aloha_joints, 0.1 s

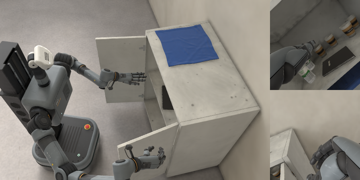R joints 50 54 -3 66 -93 70 -150, 700 -267 937, 15 82 -56, 98 -17 1, 21, tips 17 28 123, 25 66 125, 6 66 124, -14 66 121. L joints -18 41 -16 136 -20 -62 58, 487 310 638, 42 17 -89, -86 -24 -45, 28, tips 58 -103 74, 33 -143 97, 6 -153 101, -22 -145 97. Torso joints 356. Camera 686 -758 2112, -10 57 -82, 99 17 0
[-0.322, 0.711, -0.278, 2.366, -0.353, -1.088, 1.005, 0.29, 0.058, -0.103, 0.074, 0.033, -0.143, 0.097, 0.006, -0.153, 0.101, -0.022, -0.145, 0.097, 0.876, 0.940, -0.044, 1.155, -1.617, 1.214, -2.612, 0.21, 0.017, 0.028, 0.123, 0.025, 0.066, 0.125, 0.006, 0.066, 0.124, -0.014, 0.066, 0.121, 0.356]

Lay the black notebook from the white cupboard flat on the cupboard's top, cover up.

[-0.317, 0.715, -0.272, 2.376, -0.341, -1.101, 0.998, 0.29, 0.058, -0.103, 0.074, 0.033, -0.143, 0.097, 0.006, -0.153, 0.101, -0.022, -0.144, 0.098, 0.889, 0.944, -0.050, 1.151, -1.616, 1.217, -2.606, 0.21, 0.017, 0.028, 0.123, 0.025, 0.065, 0.125, 0.006, 0.066, 0.124, -0.015, 0.066, 0.121, 0.332]
